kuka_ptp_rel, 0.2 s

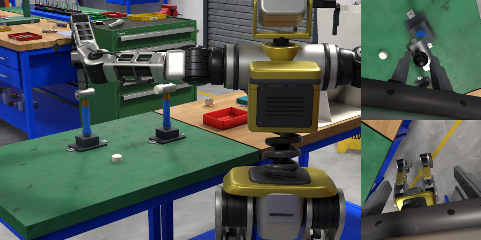R joints 119 35 -71 105 -54 115 -97, 316 -129 413, 0 0 -100, 0 -100 0, 110. L joints 65 78 -40 62 -107 110 69, 374 624 223, 0 0 -100, 100 -1 0, 34. Torso joints 403. Base. Camera -1504 145 689, 95 8 -30, 8 -100 -1

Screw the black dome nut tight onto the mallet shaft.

L: PTP_REL {A1 -0.68, A2 -0.28, A3 1.16, A4 -0.07, A5 -0.49, A6 0.27, A7 22.67}
